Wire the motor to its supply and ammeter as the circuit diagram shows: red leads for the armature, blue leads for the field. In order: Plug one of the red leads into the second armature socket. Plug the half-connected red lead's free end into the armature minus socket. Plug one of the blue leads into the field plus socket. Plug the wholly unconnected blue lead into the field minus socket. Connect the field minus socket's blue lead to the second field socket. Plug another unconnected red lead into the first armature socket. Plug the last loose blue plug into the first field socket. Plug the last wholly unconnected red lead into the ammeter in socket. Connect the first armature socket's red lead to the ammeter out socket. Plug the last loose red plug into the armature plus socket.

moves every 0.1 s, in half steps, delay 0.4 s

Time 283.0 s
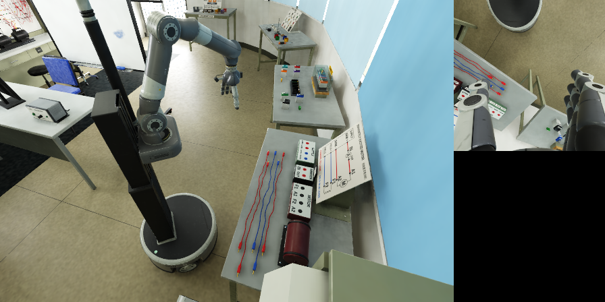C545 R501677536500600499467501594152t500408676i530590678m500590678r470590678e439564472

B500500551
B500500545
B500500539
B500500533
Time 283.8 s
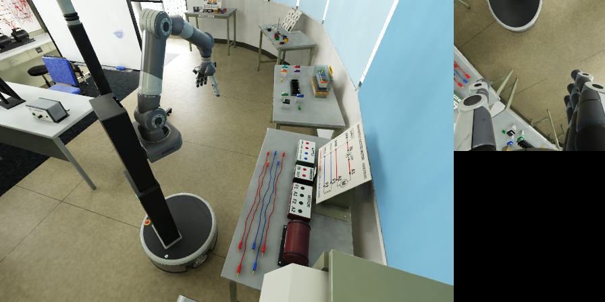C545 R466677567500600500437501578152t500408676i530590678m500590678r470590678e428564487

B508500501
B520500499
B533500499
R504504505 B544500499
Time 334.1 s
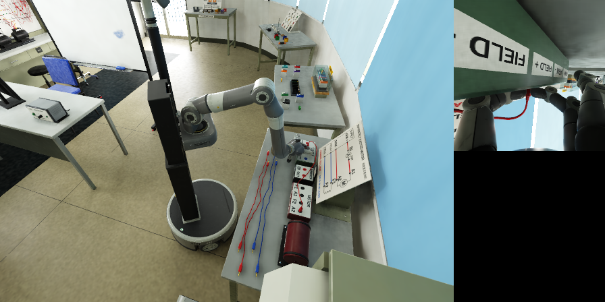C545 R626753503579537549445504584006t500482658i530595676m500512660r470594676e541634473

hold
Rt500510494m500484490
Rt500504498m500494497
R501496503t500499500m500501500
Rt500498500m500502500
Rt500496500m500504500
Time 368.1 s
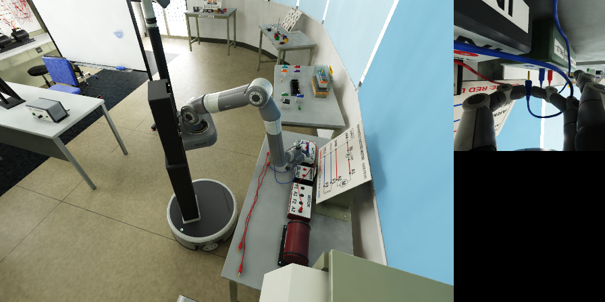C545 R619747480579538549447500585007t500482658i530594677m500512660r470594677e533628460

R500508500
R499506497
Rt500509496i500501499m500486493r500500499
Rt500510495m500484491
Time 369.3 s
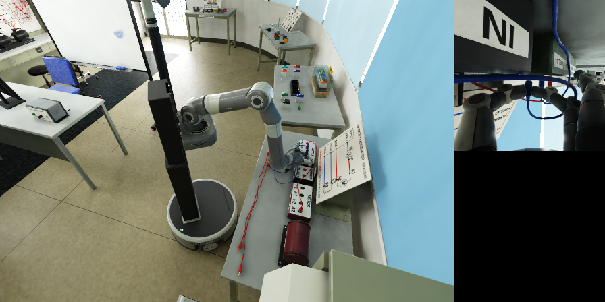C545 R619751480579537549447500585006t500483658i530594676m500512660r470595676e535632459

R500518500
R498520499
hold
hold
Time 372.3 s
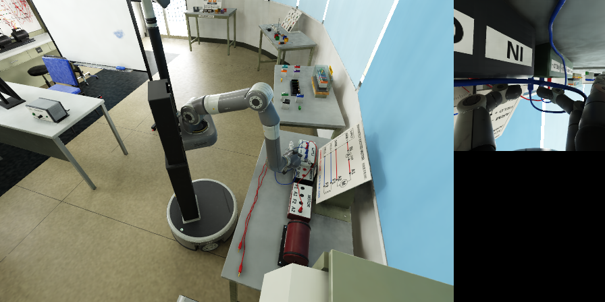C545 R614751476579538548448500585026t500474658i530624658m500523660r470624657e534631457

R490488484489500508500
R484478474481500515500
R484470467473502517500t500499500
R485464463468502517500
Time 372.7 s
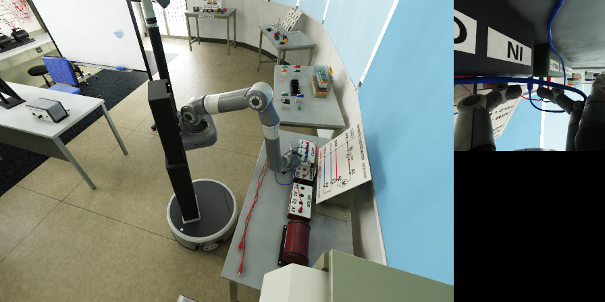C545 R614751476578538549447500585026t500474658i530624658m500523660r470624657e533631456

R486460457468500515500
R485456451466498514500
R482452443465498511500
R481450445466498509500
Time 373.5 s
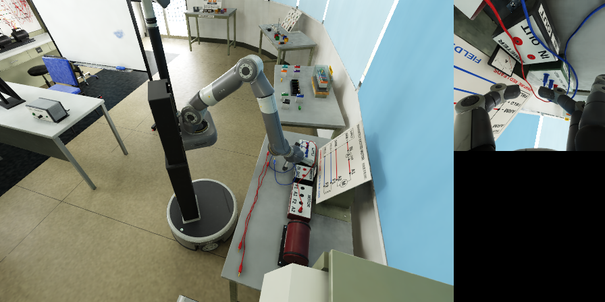C545 R607736458569568526445525580031t500472658i530624658m500526660r470624657e523607474

R442520564498490530500
R436532570499490531500
R437540569500492530500
R440546568501494528500
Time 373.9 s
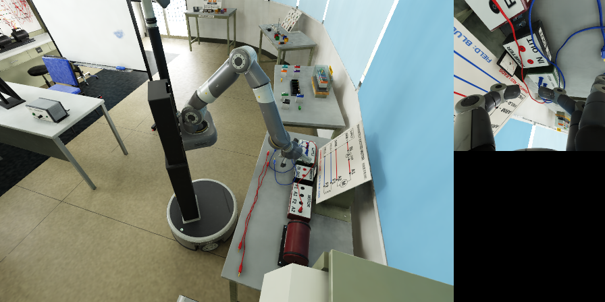C545 R598731457557579524436523574031t500472658i530624658m500526660r470624657e516599479

R445556566500494530500
R452564561501494528500
R463572549501494523500
R473574535501496516500
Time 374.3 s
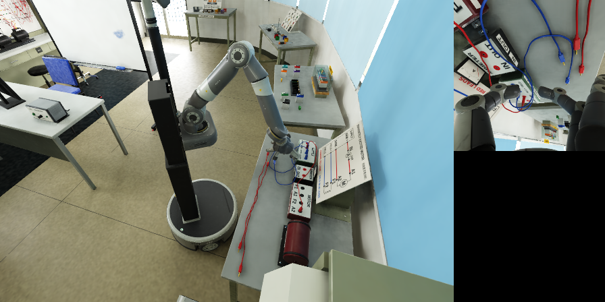C545 R584739471537589527428509569031t500472658i530624658m500526660r470624657e514596487

R483562520500498509500
R491546509
R496526503
R500510500
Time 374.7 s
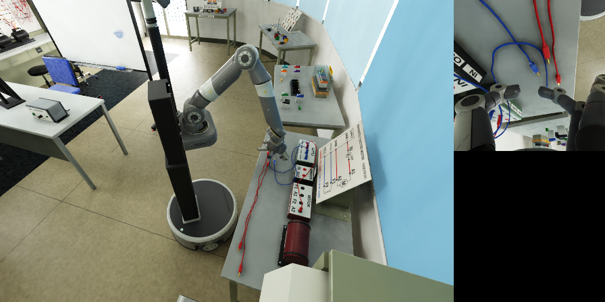C545 R574754483519594528425495566031t500472658i530624658m500526660r470624657e521602494

R500502500
R500500500
hold
hold
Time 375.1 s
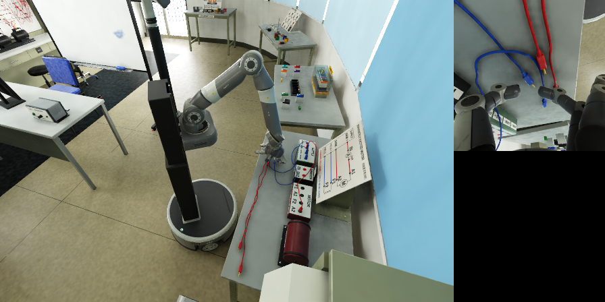C545 R573762486517594528425493566031t500472658i530624658m500526660r470624657e527609495

R500500500
R501500498
R501502498
R500514500
R500526500
R500528500
R497524501
R497518501
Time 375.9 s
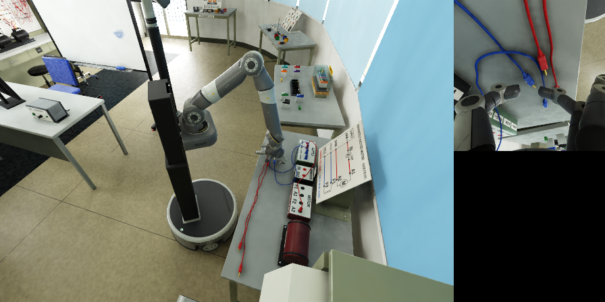C545 R573763485517594528425493566031t500472658i530624658m500526660r470624657e527609495

R500514500
R499508502
R499506502502498501500
hold
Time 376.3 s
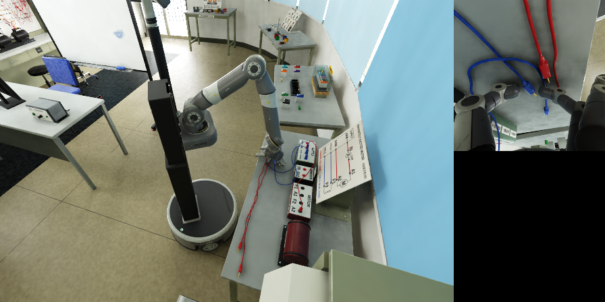C545 R573769485517594528425493566031t500472658i530624658m500526660r470624657e531613493

hold
Rt500503502m500496500
Rt500504501m500495500
hold
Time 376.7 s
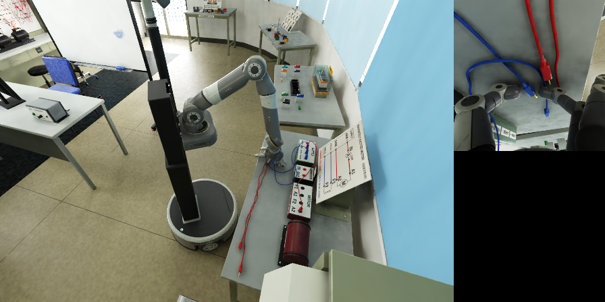C545 R573770485517594529425494565030t500473656i530624658m500526660r470624657e531614493

R496506503t500503501m500495500
Rm500495500
Rt500502501
Rt500502501m500496500
Rt500503501m500496500
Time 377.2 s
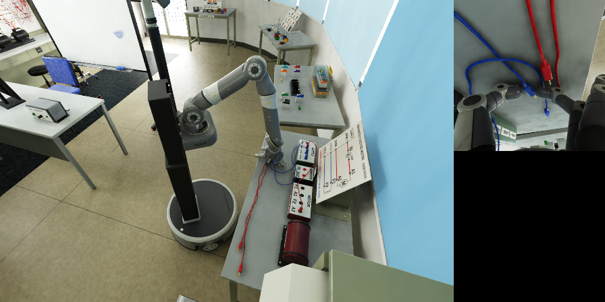C545 R573770485517594529425494565023t500476656i530624658m500523660r470624657e531614493

Rt500503501m500496501
Rt500503501m500496501
Rt500499501m500499500
Rt500504498i500499501m500491496r500497503
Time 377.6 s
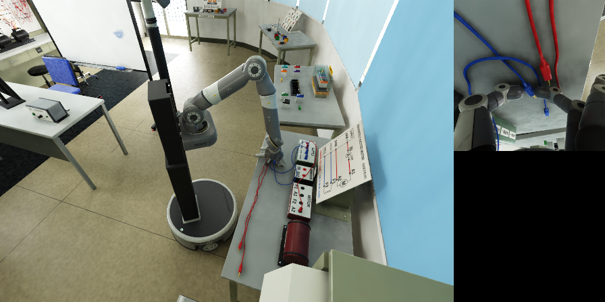C545 R573770485517594529424493565017t500478657i530624658m500518659r470624657e531614493

R500506500t500509495i500496504m500483490r500493506
R500502500500502500500t500513494i500492507m500479488
R500494500i500491507r500492506
R500486500t500512494i500492506m500481489r500492506
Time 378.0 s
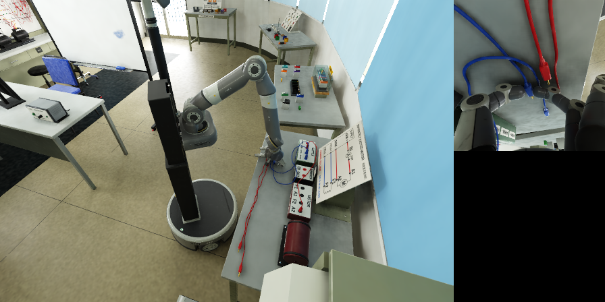C545 R573770486516594529424493565013t500480657i530624658m500516660r470624657e531614493

R500480500t500509496i500492506m500485492r500492506
R498476499t500506498i500492505m500490496r500492505
R498476499t500505498i500492505m500492496r500492505
R500484500i500496502m500491496r500492505
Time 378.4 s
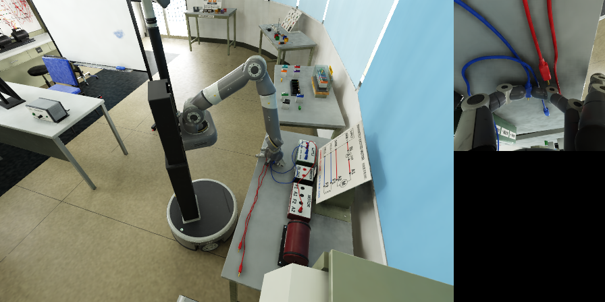C545 R573769486517594529425493566007t500482656i530617664m500513658r470617663e531614493

Ri500495503r500492505
R502500501
Ri500495502m500491495r500498501
hold
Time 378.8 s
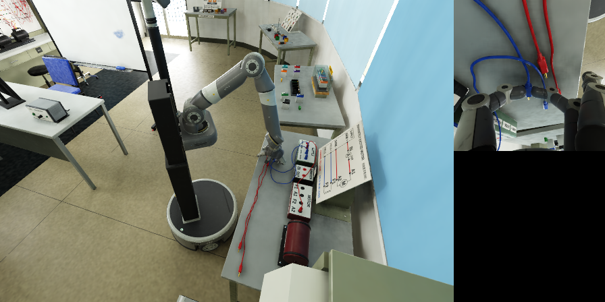C545 R572764485517594529425493566008t500482657i530606671m500513659r470607670e528610494

hold
Ri500496502r500499500
hold
hold
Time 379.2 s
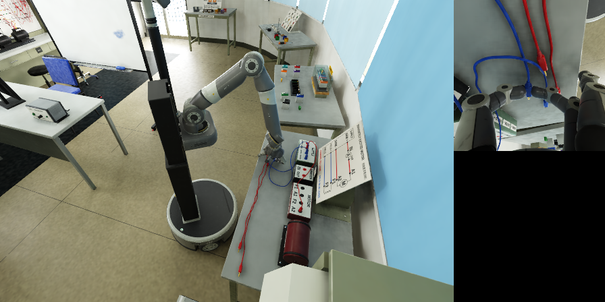C545 R573764486517594529425493566008t500482657i530601674m500513659r470600675e528610494

Ri500498501r500497501
R500490496500498500500
R502470488497498501500r500497501
R506456476491492500500
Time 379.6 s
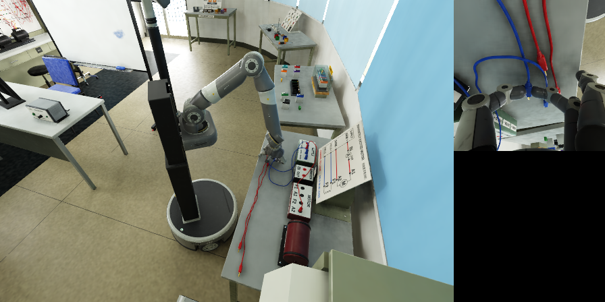C545 R573764486517594529425493566008t500482657i530597675m500513659r470599675e528610494

R510454464483484498500m500490494
R511460456478478495500t500507497m500487493
R508470455475476496500t500508496m500485492
R508474455473474495500t500510495m500484490
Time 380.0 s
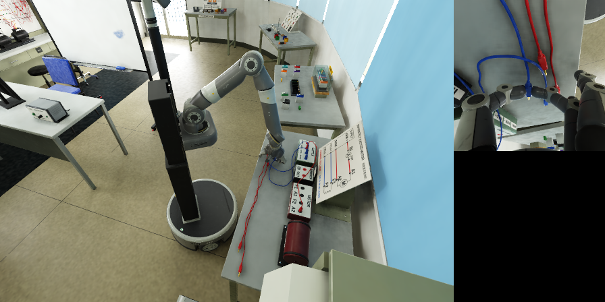C545 R573761484516595528424494565008t500482657i530595676m500513659r470596676e526608495

R511478454473474495500t500511494m500482489
R512480450473476495500t500512493m500480487
R513478446474476493500
R512478443474476493500t500513493m500479487
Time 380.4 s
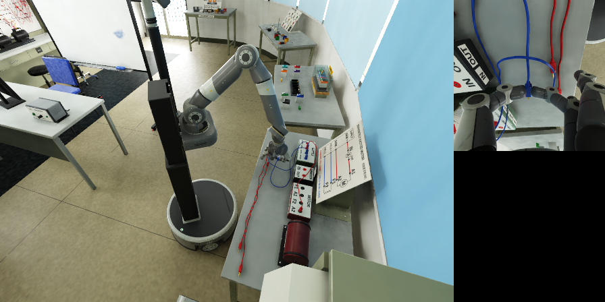C545 R575752475516597516415505553007t500482657i530595676m500513659r470595676e521603500

R510480438473476495500
R512484438472476497500
R511486440471478496500
R510486442470478498500
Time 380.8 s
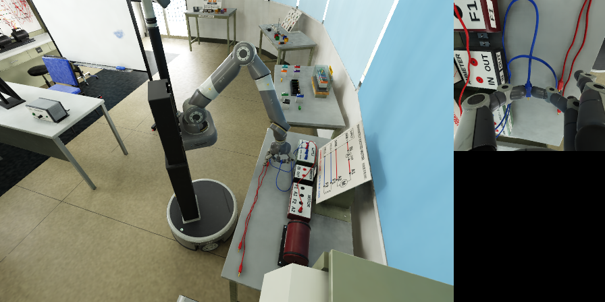C545 R578747463519598500407518533007t500482657i530595676m500512659r470595676e519601503

R511486445470480498500
R513488446470482498500
R512488443467484499500
R511488445466484500500
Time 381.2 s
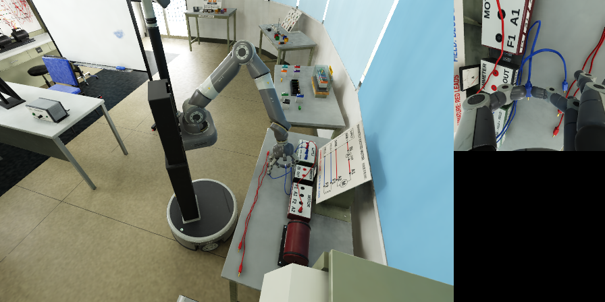C545 R580743449524596484404525511007t500483657i530595676m500513659r470595676e518601504

R511490449466486500500
R512494447464488499500
R511496449464490499500
R510496451464492499500
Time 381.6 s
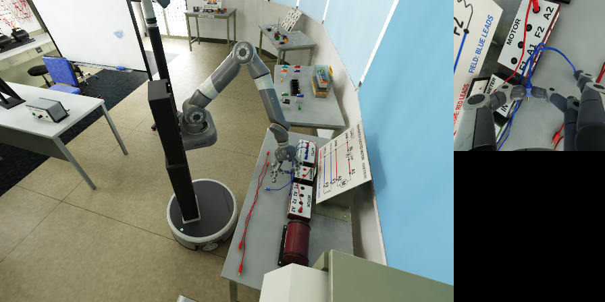C545 R583740436528590466404526490007t500483657i530595676m500513659r470595676e520602506

R511498456462494498500
R511500458463494497500
R509504462463494497500
R507506461463498497500
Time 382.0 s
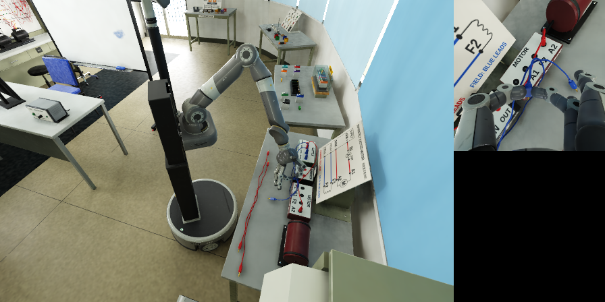C545 R586738424532579447406521474006t500483657i530595676m500512659r470595676e524608511

R510508464462498496500
R511514465463498494500e532622560
R509526457465500493500
R510534455471500494500
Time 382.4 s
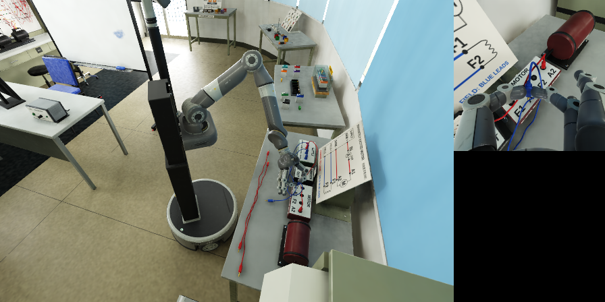C545 R588737414536562430408514464006t500483657i530595676m500512659r470595676e531620519

R509540466484500496500
R505532478
R502518488498500499500t500512494i500499500m500480489r500499500
R502508496t500509496i500497501m500485492r500497501
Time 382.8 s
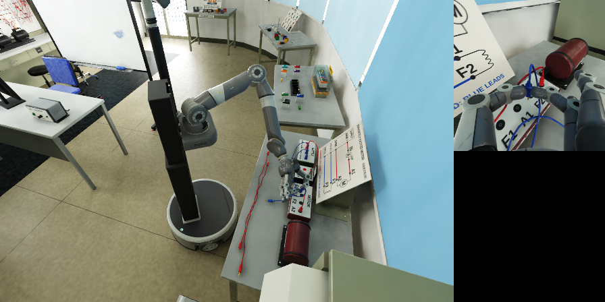C545 R591739405539540417408506460006t500483657i530595676m500512659r470595676e538645530

Rt500506498i500497501m500490496
R498502499i500499500m500490495r500499501
Ri500501500r500501500
Rt500507497m500489494
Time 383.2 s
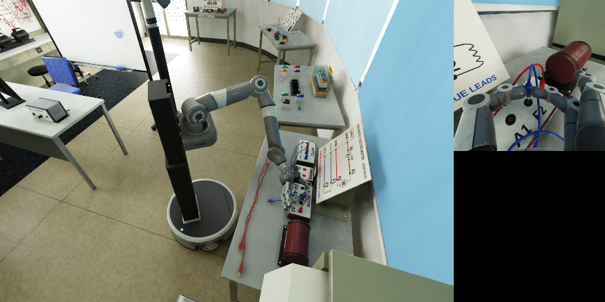C545 R592746400540533414409505460006t500483657i530595676m500512659r470595676e541658529

hold
hold
R499504502
R498510504
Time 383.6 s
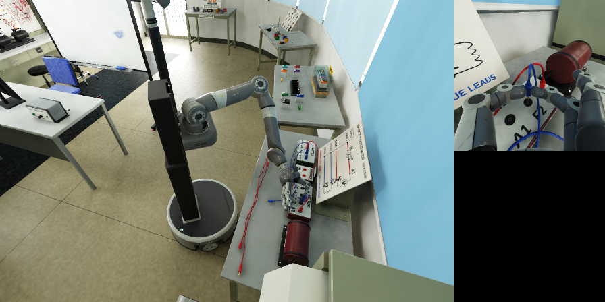C545 R592746399540533414409505460007t500482658i530594677m500513660r470593677e541658529

R500510504
R501508503
R500508500
R501508498
R501508498
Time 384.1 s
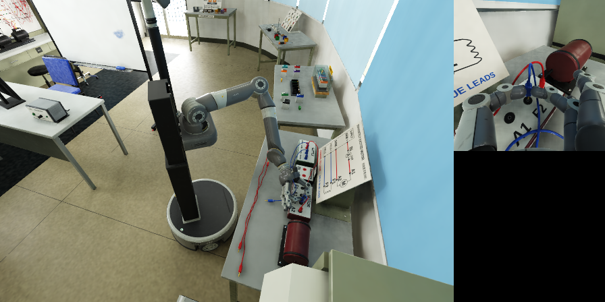C545 R592748400540533414409505460007t500482658i530594677m500513660r470593677e542659529

R500508500
hold
Rt500508496i500501499m500488493r500501499
Rt500509495m500486492
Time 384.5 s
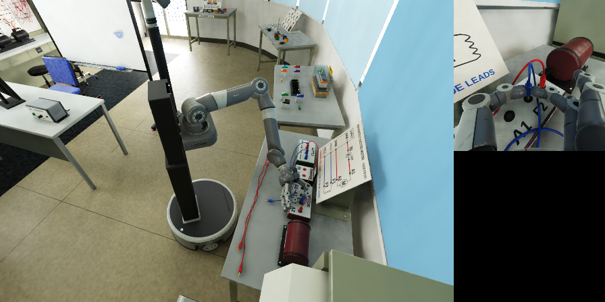C545 R592749400540533414409505460007t500482658i530594677m500513660r470593677e542661529

Rt500510495m500484491
Rt500512494m500482489
R500502500t500514493m500479487
R500508500t500514492m500478486
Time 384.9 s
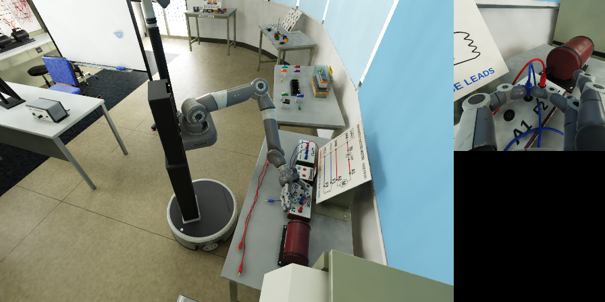C545 R592750400540533414409505460007t500482658i530594677m500513660r470594676e542661529

R500514500
R502518501
R502518501
R502520501
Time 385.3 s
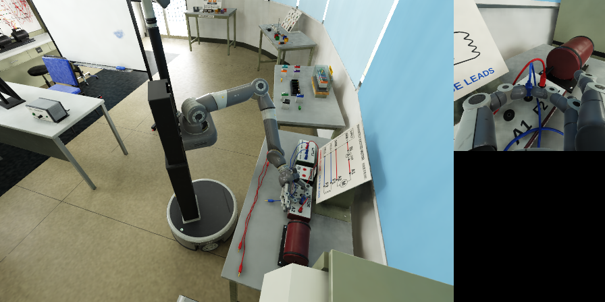C545 R592750400540533414409505460006t500483658i530595676m500513660r470594676e542661529

R502522501
R500520500
R500516500
hold
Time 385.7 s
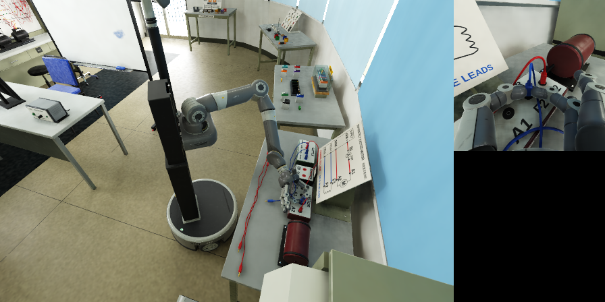C545 R592752400540532414409505460006t500483657i530595676m500513660r470594676e542664529

hold
R500510500
R500504500
R500498500
R500494500
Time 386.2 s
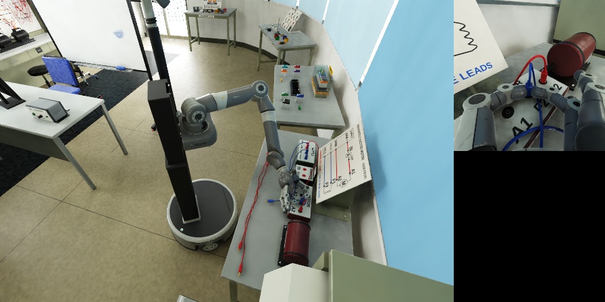C545 R592753400540532414409505460006t500483657i530595676m500513660r470594676e542665529

R500494500
hold
R502494501
hold
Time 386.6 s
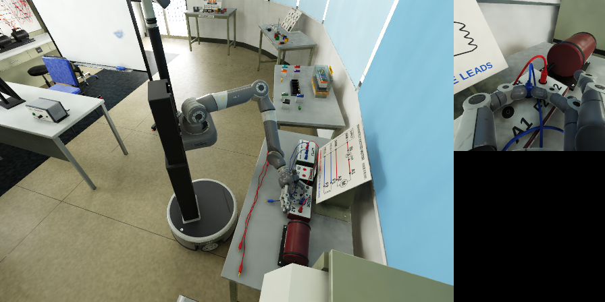C545 R592753400539533414409505460006t500483658i530595676m500513660r470594676e542664529

hold
Rt500509494i500508496m500485490r500508497
Rt500499498i500520489m500499497r500516491
Rt500492500i500522487m500509500r500522487
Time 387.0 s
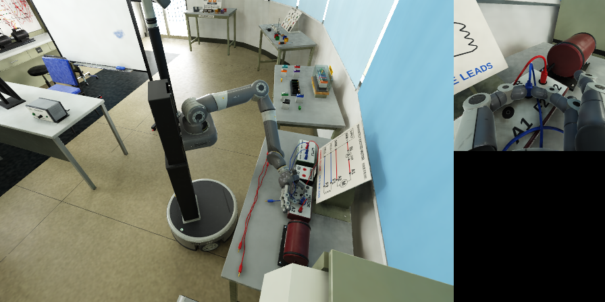C545 R592753400539533414409504460006t500483658i530595676m500513660r470594676e542664529

Rt500491500i500519487m500510500
Rt500491501i500513490m500510501r500513491
Rt500496501m500505501r500509492
Rt500499500m500501500
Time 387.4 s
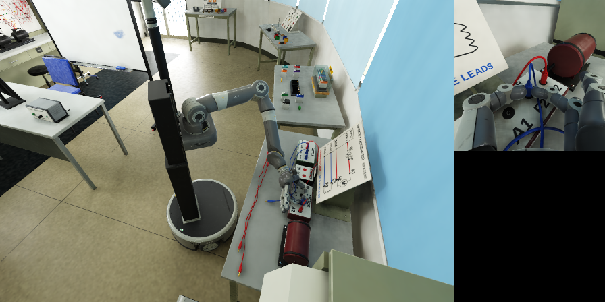C545 R593753400540532414409505460009t500482657i530608669m500514659r470605671e542664529

R497502501t500501500
R494500508
R492498516r500501500
R491492527
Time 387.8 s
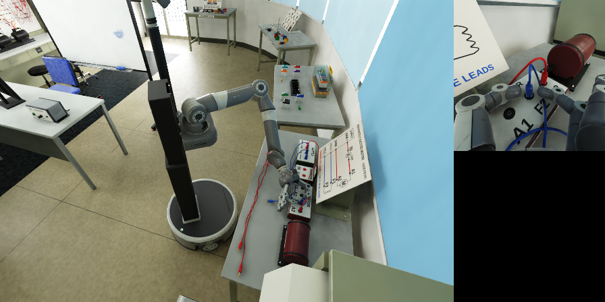C545 R593752400540533414409505460027t500474658i530624658m500524660r470622659e542663529

R491486529
R494490520
hold
R501500498502500501500
